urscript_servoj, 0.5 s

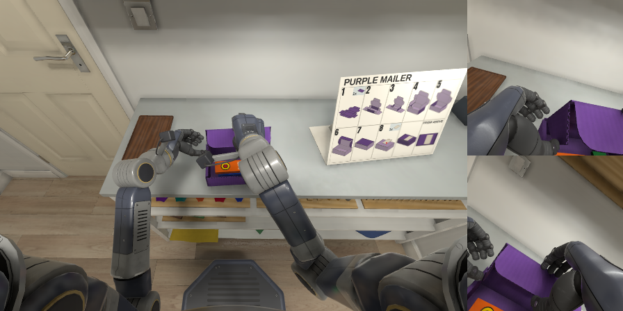R joints -20 17 -22 121 -26 -83 30, 463 -11 985, 42 9 -90, 90 6 43, 45, tips 14 16 125, 21 76 125, 4 76 124, -12 77 121, -28 78 109. L joints -9 0 11 117 26 -61 38, 487 102 920, 30 -73 -62, -93 -38 0, 43, tips 15 -18 125, 21 -76 125, 4 -76 125, -12 -77 122, -28 -79 109. Torso joints 565. Base. Head 0 55. Camera 101 0 1415, 57 0 -82, 0 -100 0
servoj([-0.3467, 0.2899, -0.3765, 2.1148, -0.4603, -1.4407, 0.5246]) # right
rq_move(136) # right
set_thumb([0.014, 0.016, 0.125]) # right
set_index([0.021, 0.076, 0.125]) # right
set_middle([0.004, 0.076, 0.124]) # right
set_ring([-0.012, 0.077, 0.121]) # right
set_little([-0.028, 0.078, 0.109]) # right
servoj([-0.1556, -0.0065, 0.1883, 2.0387, 0.4478, -1.0705, 0.6644]) # left
rq_move(140) # left
set_thumb([0.015, -0.018, 0.125]) # left
set_index([0.021, -0.076, 0.125]) # left
set_middle([0.004, -0.076, 0.125]) # left
set_ring([-0.012, -0.077, 0.122]) # left
set_little([-0.028, -0.079, 0.109]) # left
set_torso([0.565])
set_base([0.000, 0.000, 0.0000])
set_head([0.0011, 0.9616])

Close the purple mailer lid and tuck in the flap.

servoj([-0.3409, 0.1818, -0.3911, 2.1055, -0.5159, -1.3220, 0.5651]) # right
rq_move(138) # right
set_thumb([0.015, 0.017, 0.125]) # right
set_middle([0.004, 0.076, 0.126]) # right
set_little([-0.028, 0.079, 0.109]) # right
servoj([-0.1544, -0.0444, 0.1881, 2.0365, 0.4630, -1.0351, 0.6473]) # left
set_thumb([0.015, -0.018, 0.124]) # left
set_middle([0.003, -0.076, 0.125]) # left
set_ring([-0.013, -0.076, 0.122]) # left
set_base([0.000, 0.000, 0.0001])
